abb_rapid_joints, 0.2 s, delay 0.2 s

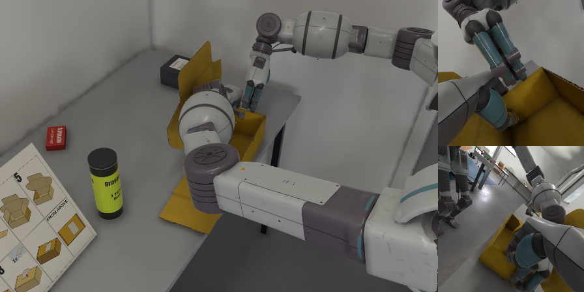R joints 75 65 -54 83 -60 82 87, 665 -423 923, 8 16 -98, -17 97 14, 0, tips 21 53 152, 30 65 155, 6 61 153. L joints 96 -5 -95 58 102 -30 -38, 736 -415 856, 11 -25 -96, -7 96 -26, 6, tips 21 -36 154, 29 -63 154, 6 -63 155. Torso joints 474. Base. Camera 205 752 1810, 33 -69 -65, -88 -47 4
T_ROB_R: MoveAbsJ [74.6,65.2,-53.8,83.0,-59.9,81.5,86.8], vmax, fine, tool0;
T_ROB_R: g_MoveTo 0.0;
T_ROB_R: Set_thumb [20.8,53.2,152.0];
T_ROB_R: Set_index [29.7,64.9,154.8];
T_ROB_R: Set_middle [5.7,61.1,152.8];
T_ROB_L: MoveAbsJ [96.5,-5.5,-94.6,57.7,101.9,-29.6,-38.1], vmax, fine, tool0;
T_ROB_L: g_MoveTo 6.4;
T_ROB_L: Set_thumb [21.4,-36.1,153.6];
T_ROB_L: Set_index [29.2,-62.7,153.9];
T_ROB_L: Set_middle [6.2,-63.0,155.0];
Set_torso [473.6];
Set_base [0.0,0.0,0.0];

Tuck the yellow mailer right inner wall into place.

T_ROB_R: MoveAbsJ [74.1,64.8,-54.0,82.3,-60.1,81.1,85.9], vmax, fine, tool0;
T_ROB_R: Set_thumb [26.4,87.7,134.7];
T_ROB_R: Set_index [28.0,39.0,141.7];
T_ROB_R: Set_middle [7.0,51.4,147.4];
T_ROB_L: MoveAbsJ [96.4,-5.7,-94.4,57.2,102.0,-29.8,-38.5], vmax, fine, tool0;
T_ROB_L: g_MoveTo 0.0;
T_ROB_L: Set_thumb [22.2,-40.0,153.0];
T_ROB_L: Set_index [29.1,-59.0,152.5];
T_ROB_L: Set_middle [6.3,-61.1,153.7];
Set_base [-0.2,0.0,0.0];
